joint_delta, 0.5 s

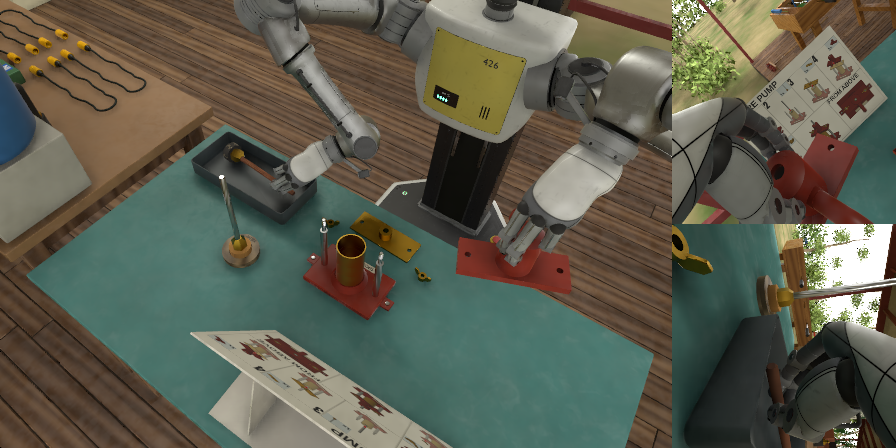R joints 111 42 -120 126 -128 100 -80, 529 -257 44, 14 -72 -68, 98 -1 21, 4, tips 17 39 134, 25 60 135, 8 59 135, -11 47 60. L joints 85 73 -38 89 -95 94 -155, 613 289 355, 0 0 -100, -98 17 0, 43, tips 14 -21 134, 26 -79 136, 8 -80 136, -11 -47 60. Torso joints 531. Base. Camera 1078 299 878, -50 -36 -79, -59 81 1

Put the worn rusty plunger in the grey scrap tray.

R492485495493499510502496t498519493i498490496m498488493r500499500 L504499500496501503499485t505464488i497519496m499516495r500501500 B500500500
